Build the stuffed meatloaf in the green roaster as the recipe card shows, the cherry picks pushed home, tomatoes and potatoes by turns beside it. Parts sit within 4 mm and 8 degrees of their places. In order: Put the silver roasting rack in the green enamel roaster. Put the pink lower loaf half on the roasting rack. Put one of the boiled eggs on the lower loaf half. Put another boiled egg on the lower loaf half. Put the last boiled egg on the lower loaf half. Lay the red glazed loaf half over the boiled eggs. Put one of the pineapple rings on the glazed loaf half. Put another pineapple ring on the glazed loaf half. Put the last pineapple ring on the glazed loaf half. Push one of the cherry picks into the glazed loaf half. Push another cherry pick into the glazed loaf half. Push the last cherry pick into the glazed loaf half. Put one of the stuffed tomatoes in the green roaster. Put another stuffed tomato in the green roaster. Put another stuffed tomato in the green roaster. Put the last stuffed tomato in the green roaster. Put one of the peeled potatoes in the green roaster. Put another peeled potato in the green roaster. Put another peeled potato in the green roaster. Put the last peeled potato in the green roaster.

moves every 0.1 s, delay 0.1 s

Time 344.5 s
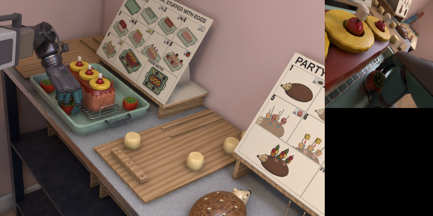C531 R447675527497600496582500443047t515515622i524577623m506576623r492529564l483531557e417620518

Rt500495500i500505500m500505500r500500501l500500501
Ri500506500m500508500r500501507l500500502
Rt500498500m500506500r500501506l500500509
Rr499502509l500500510
Rr499501503l500500506
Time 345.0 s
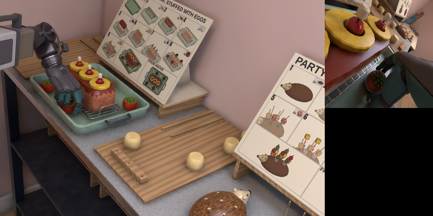C531 R447675527497600496582500443059t515510622i524583623m506584623r492530571l483531562e417620518

Rr500501503l500500504
Rr500501503l500501502
Rl500501502
Rl500501502
R501498500r500500501l500501503
R501496500
R501493500
